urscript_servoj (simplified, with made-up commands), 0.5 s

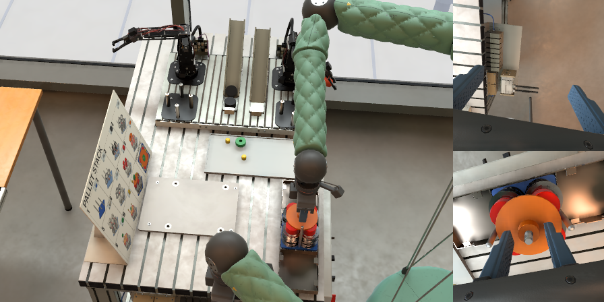R joints 83 20 -105 116 76 -78 92, 559 93 103, 0 0 -100, -11 99 0, 41. L joints 66 71 -62 110 84 -97 37, 698 482 277, 0 0 -100, 0 100 0, 110. Torso joints 783. Base. Camera 566 1105 1601, 13 -61 -78, -98 -20 0
right: servoj([1.4533, 0.3545, -1.8309, 2.0327, 1.3260, -1.3534, 1.6139])
right: rq_move(161)
left: servoj([1.1474, 1.2386, -1.0803, 1.9164, 1.4658, -1.6946, 0.6372])
left: rq_move(0)
set_torso([0.783])
set_base([0.000, 0.000, 0.0000])

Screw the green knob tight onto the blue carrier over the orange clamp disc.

right: servoj([1.5134, 0.4892, -1.8247, 2.0277, 1.3911, -1.3396, 1.2881])
right: rq_move(142)
set_base([0.000, 0.000, -0.0001])
